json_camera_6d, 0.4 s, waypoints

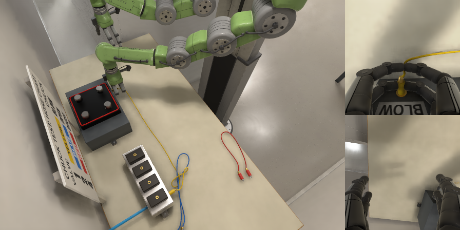R -321 -386 1044, -1 51 86, 65 66 -38, 126, tips 18 -74 147, 18 74 147, -18 74 147, -18 -74 147. L -280 -130 1070, -2 51 86, 47 77 -44, 0, tips 19 9 131, 18 -4 131, -18 -13 130, -18 10 128. Base. Camera 895, 1 -51 -86
{"right": {"position": [-0.321, -0.386, 1.044], "rotation": [0.760, -0.554, 0.339, 0.649, 0.660, -0.379], "gripper": 0.126, "thumb": [0.018, -0.074, 0.147], "index": [0.018, 0.074, 0.147], "middle": [-0.018, 0.074, 0.147], "ring": [-0.018, -0.074, 0.147]}, "left": {"position": [-0.280, -0.130, 1.070], "rotation": [0.885, -0.394, 0.250, 0.466, 0.765, -0.444], "gripper": 0.000, "thumb": [0.019, 0.009, 0.131], "index": [0.018, -0.004, 0.131], "middle": [-0.018, -0.013, 0.130], "ring": [-0.018, 0.010, 0.128]}, "base": [0.000, 0.000, 0.000]}

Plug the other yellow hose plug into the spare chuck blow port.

{"right": {"position": [-0.322, -0.385, 1.043], "rotation": [0.760, -0.554, 0.339, 0.649, 0.660, -0.377], "gripper": 0.126, "thumb": [0.018, -0.074, 0.147], "index": [0.018, 0.074, 0.147], "middle": [-0.018, 0.074, 0.147], "ring": [-0.018, -0.074, 0.147]}, "left": {"position": [-0.280, -0.130, 1.068], "rotation": [0.883, -0.398, 0.250, 0.469, 0.764, -0.443], "gripper": 0.000, "thumb": [0.019, -0.006, 0.121], "index": [0.018, 0.018, 0.114], "middle": [-0.018, 0.008, 0.117], "ring": [-0.018, -0.008, 0.118]}, "base": [0.000, 0.000, 0.000]}
